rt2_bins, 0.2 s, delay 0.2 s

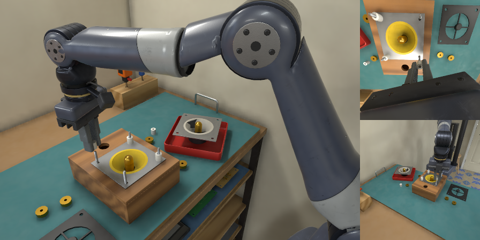R 558 237 145, -1 0 -100, -43 90 0, 15. Camera 67 421 511, 62 -58 -53, -68 -73 0

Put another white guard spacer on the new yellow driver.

0 128 128 124 128 128 128 255
